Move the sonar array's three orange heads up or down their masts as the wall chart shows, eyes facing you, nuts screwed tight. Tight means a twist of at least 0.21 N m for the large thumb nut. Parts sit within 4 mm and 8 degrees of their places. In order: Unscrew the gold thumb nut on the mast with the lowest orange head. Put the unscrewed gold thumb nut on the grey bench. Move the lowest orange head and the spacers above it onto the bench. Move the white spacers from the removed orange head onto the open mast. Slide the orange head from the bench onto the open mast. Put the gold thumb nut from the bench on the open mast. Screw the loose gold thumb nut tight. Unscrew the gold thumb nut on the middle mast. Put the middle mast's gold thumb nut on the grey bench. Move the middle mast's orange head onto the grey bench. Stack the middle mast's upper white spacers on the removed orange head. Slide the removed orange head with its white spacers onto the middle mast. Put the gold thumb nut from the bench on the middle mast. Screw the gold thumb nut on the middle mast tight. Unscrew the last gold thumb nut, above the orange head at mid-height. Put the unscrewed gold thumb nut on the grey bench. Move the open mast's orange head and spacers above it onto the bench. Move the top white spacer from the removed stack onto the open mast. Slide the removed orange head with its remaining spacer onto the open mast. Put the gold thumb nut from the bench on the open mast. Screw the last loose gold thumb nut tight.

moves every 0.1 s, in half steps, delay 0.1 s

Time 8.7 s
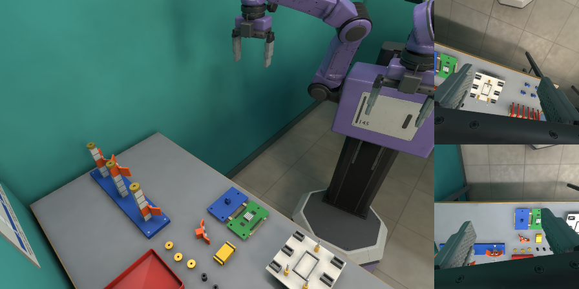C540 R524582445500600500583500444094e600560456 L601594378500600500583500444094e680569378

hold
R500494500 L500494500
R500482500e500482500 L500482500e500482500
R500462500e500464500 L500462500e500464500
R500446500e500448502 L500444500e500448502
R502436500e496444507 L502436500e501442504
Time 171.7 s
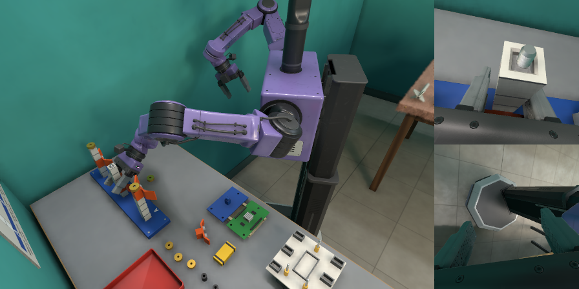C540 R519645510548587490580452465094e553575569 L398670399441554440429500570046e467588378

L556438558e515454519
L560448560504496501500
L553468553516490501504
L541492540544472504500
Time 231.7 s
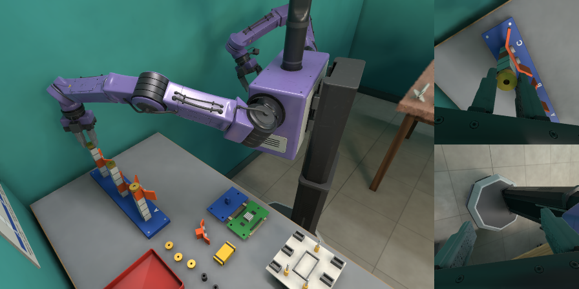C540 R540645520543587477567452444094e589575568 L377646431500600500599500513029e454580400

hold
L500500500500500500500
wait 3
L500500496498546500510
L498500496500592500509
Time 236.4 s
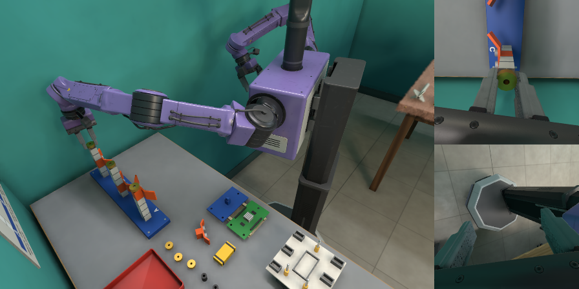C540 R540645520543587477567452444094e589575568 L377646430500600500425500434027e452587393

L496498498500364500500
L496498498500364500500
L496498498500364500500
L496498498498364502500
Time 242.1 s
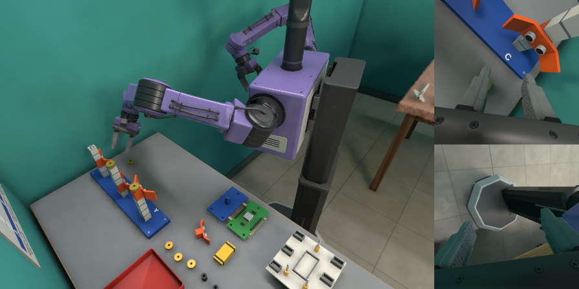C540 R540645520543587477567452444094e589575568 L392667446459581458409468527046e453585404

L453422452427556497500
L444430443427550495500
L442452441439538494500
L444488443459522496500
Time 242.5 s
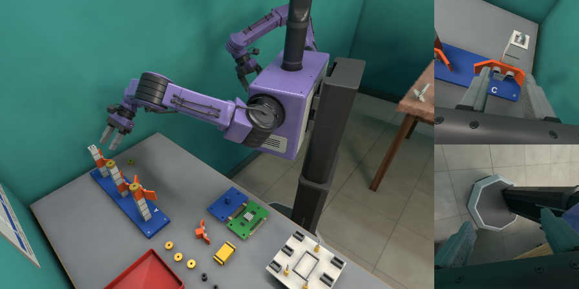C540 R540645520543587477567452444094e589575568 L384654438445561443424490564046e454582406

L444522441e486532483
L446542443
L449550447
L460546458
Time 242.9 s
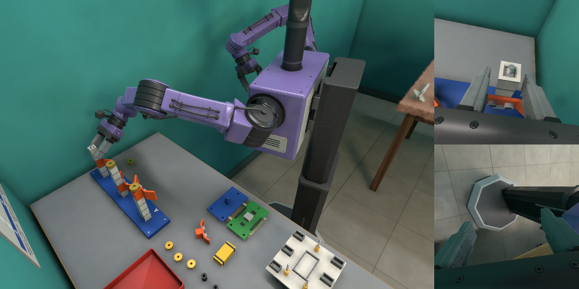C540 R540645520543587477567452444094e590575568 L374657428442554439428500569046e453586404

L473538472
L489526487
L498516496
L500506500
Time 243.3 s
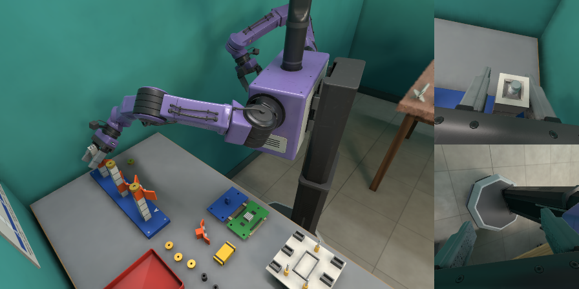C540 R540645520543587477567452444094e590575568 L370664423442554439428500569046e451591403

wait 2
L500502500
L500504500500500500460
L500504500500500500460
L500502500500500500465
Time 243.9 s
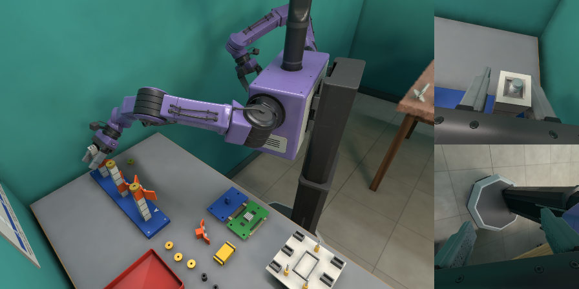C540 R540645520543587477567452444094e589575568 L370665423442554440428500570035e451592403

hold
L500498500
L500478500
L500450498e504476482
L500414500e510460473
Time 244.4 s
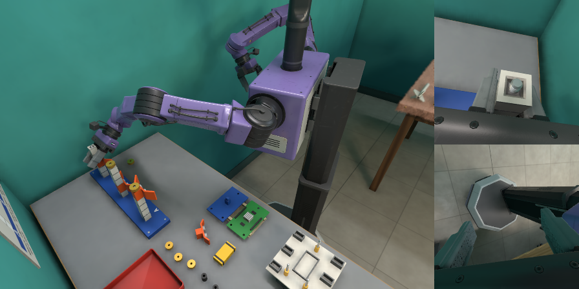C540 R540645520543587477567452444094e589575568 L370663423442554440428500570028e451592403

L500390500e513450473
L500380500e516448476
L502388500
L512414499
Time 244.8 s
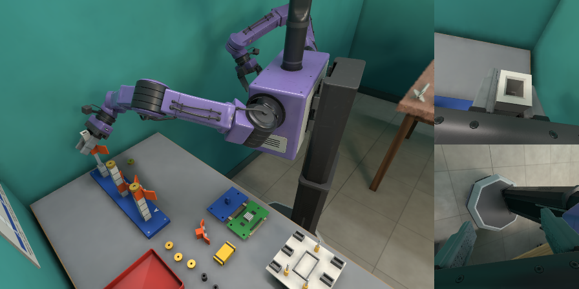C540 R540645520543587477567452444094e589575568 L370645423441554440428500570028e453584399

L526442500
L558470499
L586488500
L612496497e527454463
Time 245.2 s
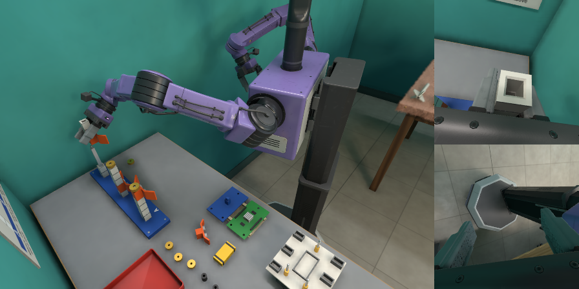C540 R540645520543587477567452444094e589575568 L376635423441554440429500570028e456576395

L624500498e529456467
L624504496e530458473
L616512497e527460487
L592532497e516476502
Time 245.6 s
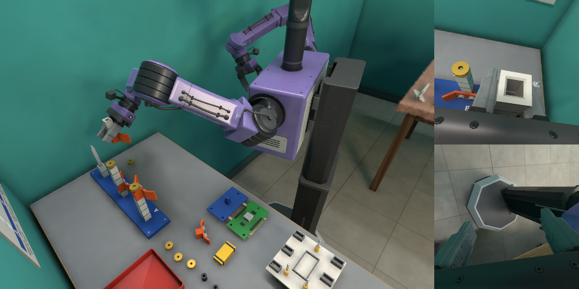C540 R540645520543587477567452444094e589575568 L397635423441554441429499570028e461568389

L566556500e502496516
L536588501e483522528
L514612501e469542535
L504626500e462556540
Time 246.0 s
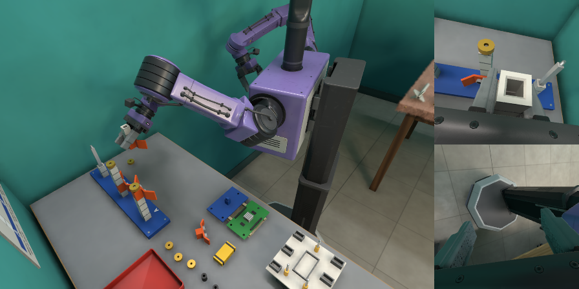C540 R540645520543587477567452444094e589575568 L408645423441554439428500569028e462566390

L500630500e462564542
L500628500e466568539
L502624500e470572539
L502606500e477564532
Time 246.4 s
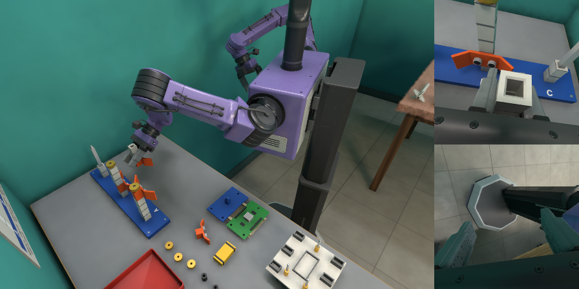C540 R540645520543587477567452444094e589575568 L408668423442554439428500569028e456577398

L500582500e482554524
L500556500
L500536500
L502518500
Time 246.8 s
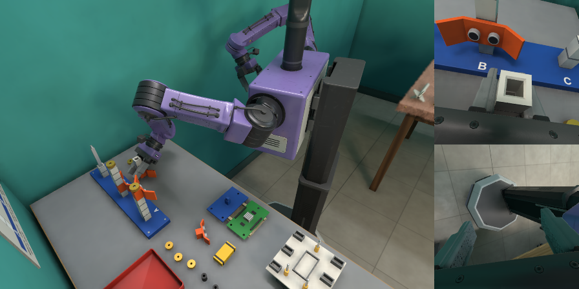C540 R540645520543587477567452444094e589575568 L408682423442554439428500569028e452587404

hold
hold
hold
L500502500500500500518
hold
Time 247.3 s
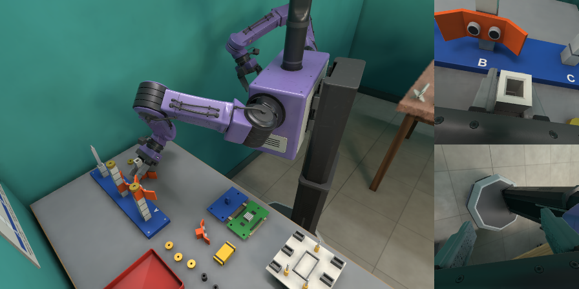C540 R540645520543587477567452444094e589575568 L408683423442554440428500570028e452588404

hold
hold
L500496500
L505482506
L511466511
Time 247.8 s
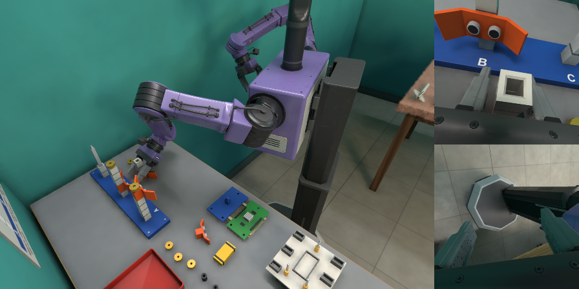C540 R540645520543587477567452444094e589575568 L408683423442554440428500570046e452588404

L518446516
L520434520e516456495
L520436520e515460493
L516448517
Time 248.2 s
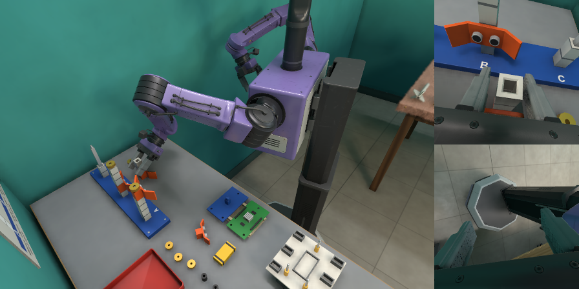C540 R540645520543587477567452444094e589575568 L410676425441554440428500570046e454583404

L509468509
hold
hold
hold
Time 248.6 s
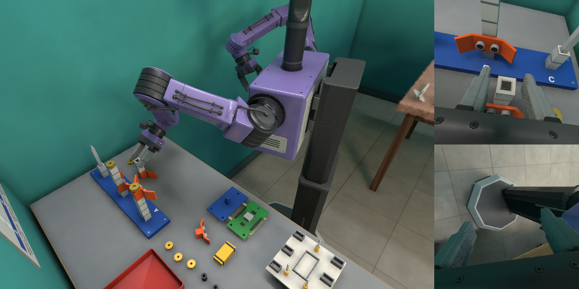C540 R540645520543587477567452444094e590575568 L412669428441554440428500570046e456578403

L500502500
L500504500500500500460
L500504500500500500460
L500504500500500500460
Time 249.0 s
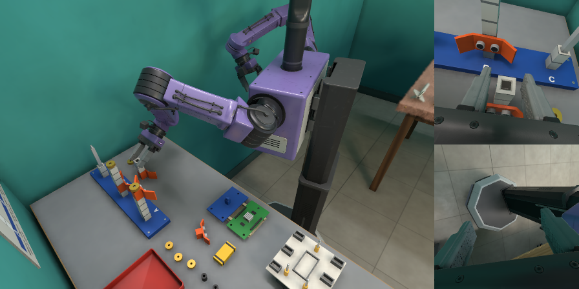C540 R540645520543587477567452444094e589575568 L412669428442554440428500570029e456578404

L500502500500500500490
L500498498500500500490
L500478498500500500490
L500452498
L500418500e521452470
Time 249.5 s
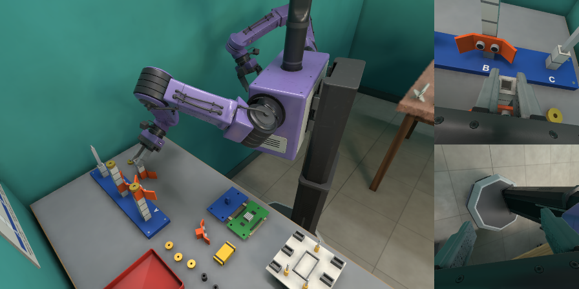C540 R540645520543587477567452444094e590575568 L412668428441554440428500570023e456578403

L500394500500500500500e526444461
L498382500e532442457
L492384501e533448463
L476404500e523466472
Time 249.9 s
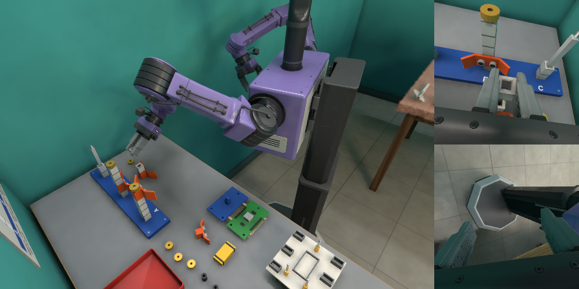C540 R540645520543587477567452444094e589575568 L412652428441555440429499570023e460569397

L454428500e510488481
L424460499e491514491
L398480502e478534500
L380494501e469546511
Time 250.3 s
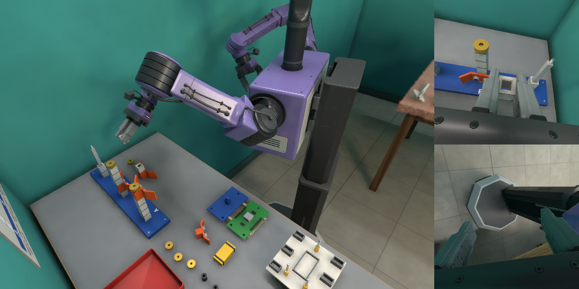C540 R540645520543587477567452444094e589575568 L406638428442554440428500570023e463565393

L376500502e469550517
L381502499e472550521
L398502502e476548524
L426512501
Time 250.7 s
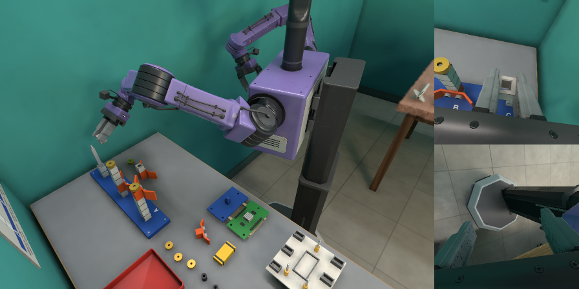C540 R540645520543587477567452444094e589575568 L385637428443555439428501569023e457574396

L454520502
L480520500
hold
L500504500
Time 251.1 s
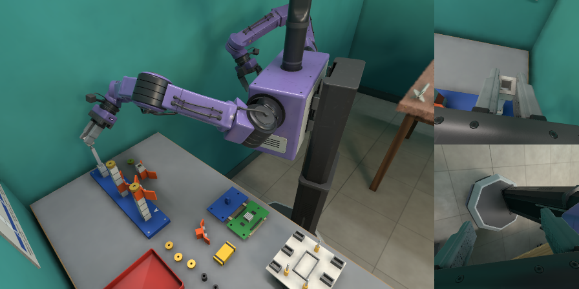C540 R540645520543587477567452444094e590575568 L374640428442554440428500569023e455580399

hold
hold
L500510500
L500520500
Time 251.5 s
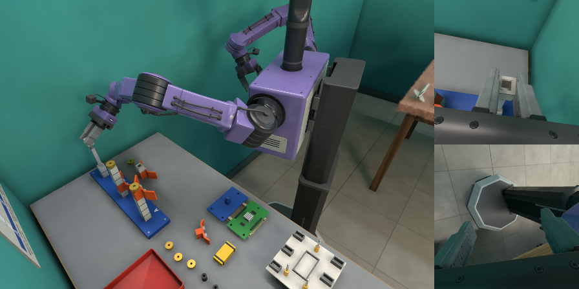C540 R540645520543587477567452444094e590575568 L374640428441554440428500570023e455580399

L500532500
L500538500
L500550500
L500560500e489530509
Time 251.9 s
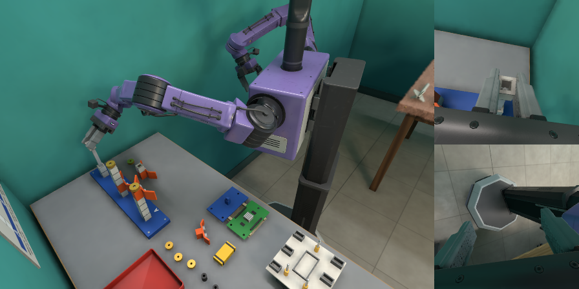C540 R540645520543587477567452444094e590575568 L374645428441554440428500570023e454581400

L498580498e487540513
L498586500e487544515
L500580500e490542517
L500566500
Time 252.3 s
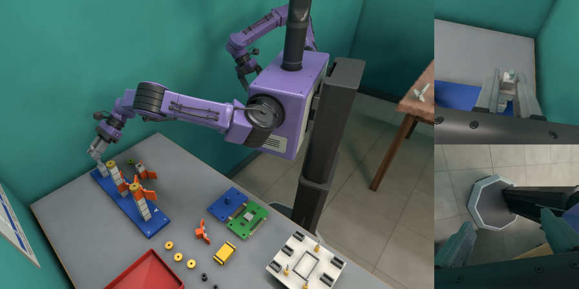C540 R540645520543587477567452444094e589575568 L374659428442554440428500570023e452587403

L500548498
L500530500
L500516498
hold
